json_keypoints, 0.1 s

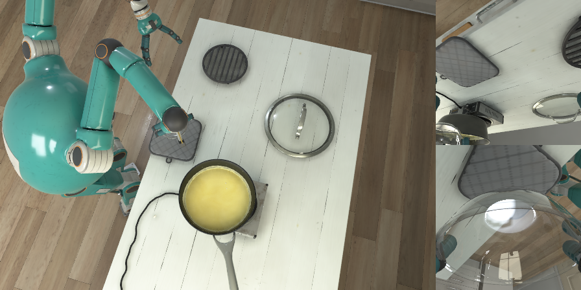R 341 -225 214, 4 38 -93, -100 9 -1, 100, tips 0 -58 146, 12 58 147, -12 60 146. L 447 59 225, 9 -53 -85, 98 18 0, 126, tips 0 75 146, 12 -74 147, -12 -74 147. Camera 222 -761 1386, 17 31 -93, 87 -50 -1
{"right": {"points": [336.4, -270.7, 325.3, 401.0, -230.8, 214.8, 281.6, -220.1, 213.8], "thumb": [0.0, -58.2, 145.5], "index": [11.5, 57.6, 146.6], "middle": [-11.5, 60.0, 146.3]}, "left": {"points": [435.9, 122.0, 326.3, 519.2, 71.9, 224.8, 375.4, 46.1, 224.8], "thumb": [0.0, 75.1, 145.6], "index": [11.5, -74.1, 146.5], "middle": [-11.5, -74.1, 146.6]}}

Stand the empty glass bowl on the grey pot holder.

{"right": {"points": [344.0, -255.2, 287.5, 393.7, -201.8, 178.6, 288.4, -207.3, 178.9], "thumb": [0.0, -35.5, 146.7], "index": [11.5, 37.7, 148.0], "middle": [-11.5, 39.5, 148.3]}, "left": {"points": [436.3, 122.2, 326.0, 519.5, 72.1, 224.5, 375.7, 46.3, 224.5], "thumb": [0.0, 74.7, 145.5]}}
